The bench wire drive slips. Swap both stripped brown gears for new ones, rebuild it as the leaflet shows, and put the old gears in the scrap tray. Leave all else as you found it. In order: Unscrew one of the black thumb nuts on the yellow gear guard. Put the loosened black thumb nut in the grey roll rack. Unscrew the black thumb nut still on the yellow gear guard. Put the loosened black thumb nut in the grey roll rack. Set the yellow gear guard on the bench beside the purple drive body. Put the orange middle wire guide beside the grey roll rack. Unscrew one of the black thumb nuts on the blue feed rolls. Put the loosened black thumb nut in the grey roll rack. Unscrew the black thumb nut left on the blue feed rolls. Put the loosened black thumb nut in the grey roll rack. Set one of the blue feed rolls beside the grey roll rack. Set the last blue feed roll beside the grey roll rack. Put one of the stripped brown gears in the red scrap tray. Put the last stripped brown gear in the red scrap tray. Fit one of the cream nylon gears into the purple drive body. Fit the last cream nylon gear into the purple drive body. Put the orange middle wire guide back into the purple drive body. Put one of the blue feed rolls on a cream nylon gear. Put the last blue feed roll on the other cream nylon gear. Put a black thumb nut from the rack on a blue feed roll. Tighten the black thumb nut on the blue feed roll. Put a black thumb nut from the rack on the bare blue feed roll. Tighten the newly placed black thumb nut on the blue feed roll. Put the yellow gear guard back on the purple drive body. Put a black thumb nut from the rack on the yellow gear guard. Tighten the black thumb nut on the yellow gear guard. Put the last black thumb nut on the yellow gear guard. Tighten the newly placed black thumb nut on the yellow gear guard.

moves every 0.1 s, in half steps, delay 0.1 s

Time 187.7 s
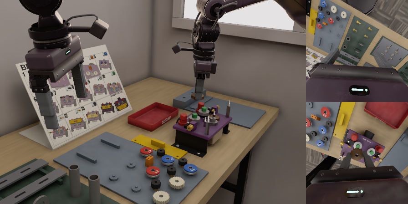C522 R541594498496600502511498599039e615500501 L464562388511599509477511403110e500477321

R396498577509532516500
R389512574508534518500
R396536571507534520500
R415566563507534520500
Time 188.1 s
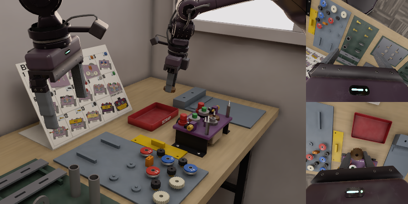C522 R517595515486599509536496593039e600502496 L464562388511599509477511403110e500477321

R441590552507530520500
R464602535506524517500
R484592519504516512500
R495570507501510507500
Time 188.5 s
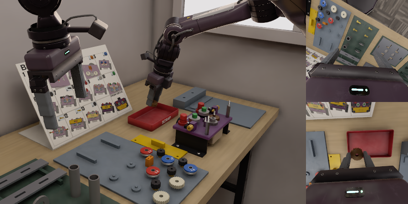C522 R505615525477596516555499584039e587517490 L464562388511599509477511403110e500477321

R502546501500506504500
R504524500
R505510498
R505506498
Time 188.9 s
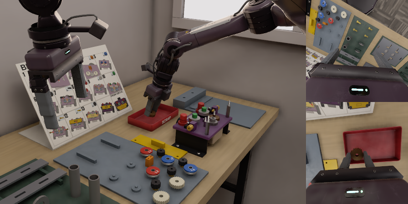C522 R504624526475595517558500582039e585525488 L464562388511599509477512403110e501477321

R505506498
R505502498
hold
hold
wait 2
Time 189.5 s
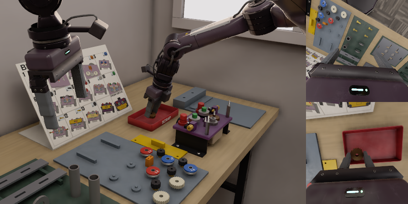C522 R504625526475595517558500582039e585525487 L464562388511599509477511403110e500477321

R505496498
hold
R505498498
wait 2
R506516496
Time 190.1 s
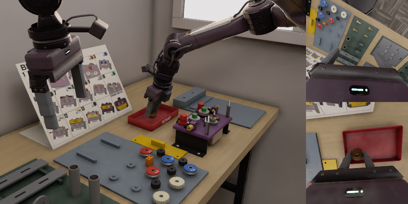C522 R505625526475595517558500582039e585525487 L464562388511599509477511403110e500477321

R506534496
R503536497
R504528501502500501500
R504514500
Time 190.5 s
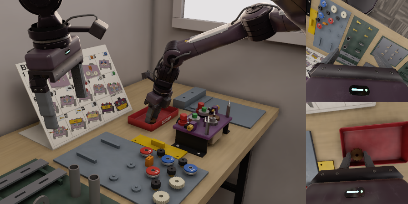C522 R505632526475595517557500582039e583529485 L464562388511599509477511403110e500477321

R505502498
hold
hold
R505498498500500500515
R505498498500500500506
